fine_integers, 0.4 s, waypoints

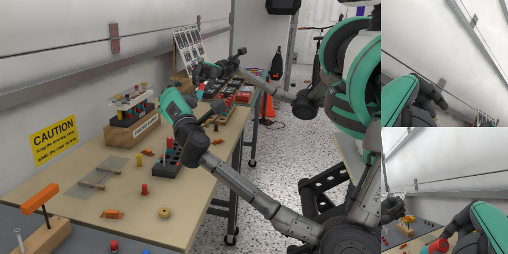R 492 -156 1054, -4 87 -49, 79 33 52, 7, tips 15 32 124, 15 61 126, 6 45 63, -10 43 55, -22 42 51. L 490 41 1090, 0 -100 0, -81 0 -58, 20, tips 15 -22 125, 15 -71 126, 6 -44 74, -10 -40 66, -21 -39 60. Base. Camera 278 766 1298, 24 -89 -38, -96 -27 0
49242,-15613,105394,-10116,-21435,-12238,652,1533,3158,12407,1540,6072,12555,617,4548,6281,-997,4335,5544,-2174,4172,5088,48959,4051,108962,8488,-16522,16446,1977,1487,-2249,12451,1547,-7075,12568,629,-4377,7442,-978,-4044,6597,-2130,-3898,5968,0,0,0

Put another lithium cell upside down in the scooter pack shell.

48981,-9834,107667,-9164,-18463,-14953,0,1810,5973,11161,2141,3166,11236,611,4552,6277,-1011,4366,5523,-2140,4180,5159,48940,4058,108969,8485,-16522,16450,1990,1475,-2243,12454,1491,-7157,12596,617,-4316,7402,-981,-4049,6604,-2106,-3897,5977,-12,-25,5
